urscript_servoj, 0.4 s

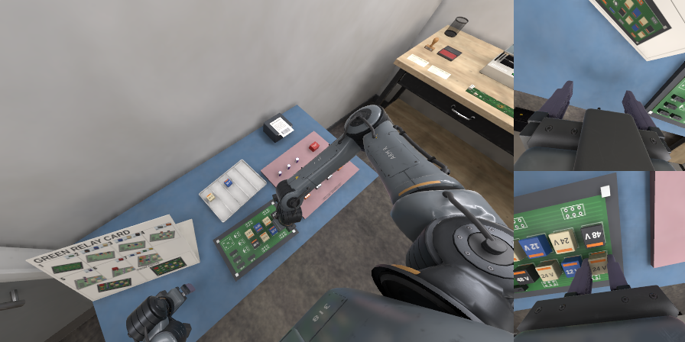R joints 66 44 -124 114 -48 -35 -24, 256 -216 900, 0 0 -100, -5 -100 0, 30. L joints -27 5 -5 124 14 -98 2, 276 250 961, 0 0 -100, 17 -99 0, 94. Torso joints 627. Base. Camera 209 -38 1738, 34 -27 -90, -61 -79 0
servoj([1.1523, 0.7599, -2.1561, 1.9961, -0.8350, -0.6059, -0.4265]) # right
rq_move(174) # right
servoj([-0.4669, 0.0794, -0.0818, 2.1716, 0.2476, -1.7035, 0.0308]) # left
rq_move(0) # left
set_torso([0.627])
set_base([0.000, 0.000, 0.0000])

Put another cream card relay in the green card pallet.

servoj([1.1546, 0.7573, -2.1510, 1.9877, -0.8382, -0.5954, -0.4299]) # right
rq_move(198) # right
servoj([-0.4653, 0.0790, -0.0812, 2.1700, 0.2475, -1.7031, 0.0301]) # left
set_base([0.000, 0.000, -0.0001])
